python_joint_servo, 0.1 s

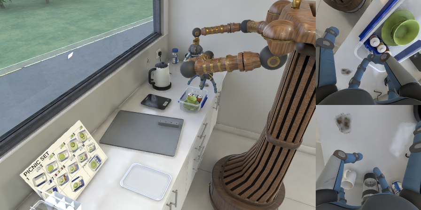R joints 66 77 -97 82 79 -81 49, 695 -539 168, -1 2 -100, 85 -53 -2, 53, tips 0 -37 179, 146 0 158, 0 36 179, -146 0 157. L joints 6 73 -102 100 65 -80 7, 517 -178 128, 8 -3 -100, 4 100 -3, 0, tips 0 10 178, 115 0 177, 0 -9 178, -116 0 177. Torso joints 503. Base. Camera 151 1445 1102, 35 -74 -57, -91 -42 -2
right.servo_j([1.159, 1.352, -1.700, 1.433, 1.386, -1.417, 0.862])
right.gripper.move(0.053)
right.move_thumb(0.000, -0.037, 0.179)
right.move_index(0.146, 0.000, 0.158)
right.move_middle(0.000, 0.036, 0.179)
right.move_ring(-0.146, 0.000, 0.157)
left.servo_j([0.097, 1.266, -1.789, 1.751, 1.133, -1.399, 0.118])
left.gripper.move(0.000)
left.move_thumb(0.000, 0.010, 0.178)
left.move_index(0.115, 0.000, 0.177)
left.move_middle(0.000, -0.009, 0.178)
left.move_ring(-0.116, 0.000, 0.177)
torso.move(0.503)
base.move(0.000, 0.000, 0.000)

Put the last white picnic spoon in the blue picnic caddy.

left.servo_j([0.098, 1.263, -1.791, 1.749, 1.128, -1.396, 0.117])
left.move_thumb(0.000, 0.001, 0.173)
left.move_middle(0.000, 0.004, 0.170)
